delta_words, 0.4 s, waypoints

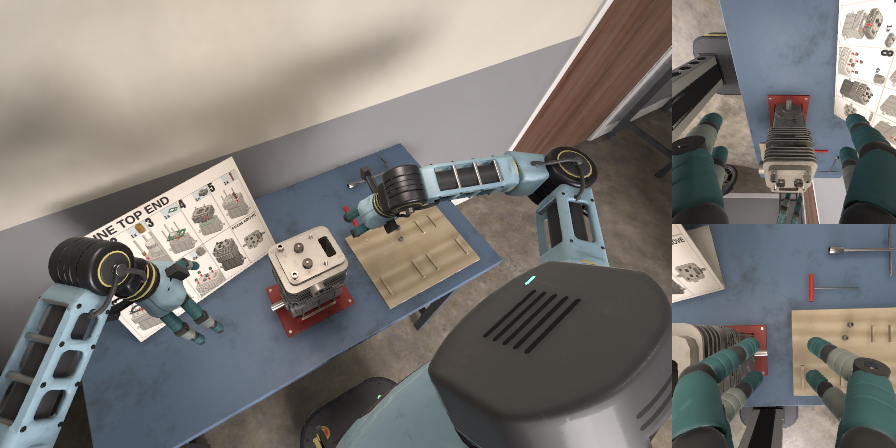R 106 678 442, -17 94 30, 88 1 47, 44, tips 19 -31 131, 19 30 131, -19 30 131, -19 -30 131. L -218 620 224, 27 95 15, -49 0 87, 112, tips 19 66 131, 19 -66 131, -19 -66 131, -19 66 131. Base. Camera 923, 5 84 54, 100 -6 0

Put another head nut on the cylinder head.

R right 87 down 118 away 68 cw 1 open 1t500500500i500500500m500501500 L right 0 tipaway 0t500500500i500501500m500501500r500499500 B500500500
